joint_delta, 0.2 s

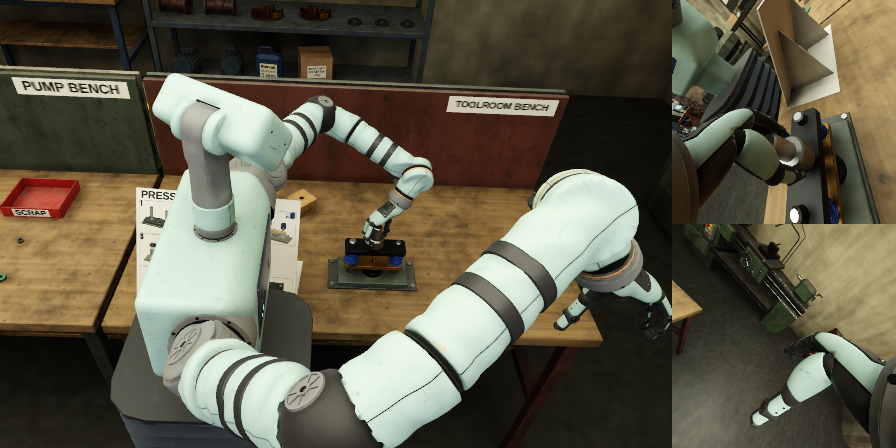R joints 135 70 -98 81 -104 96 -172, 507 -241 616, 0 0 -100, 100 0 0, 81, tips 13 -10 103, 18 89 104, 3 90 105. L joints 48 82 -66 96 -97 108 19, 321 384 154, 0 0 -100, 83 56 0, 38, tips 12 -13 104, 18 -63 105, 3 -62 105. Torso joints 350. Base. Camera 176 -603 1083, 3 74 -67, 100 0 4

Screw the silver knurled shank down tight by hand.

L503500498501494502497485t501487498i499510498m501506498 B500500500
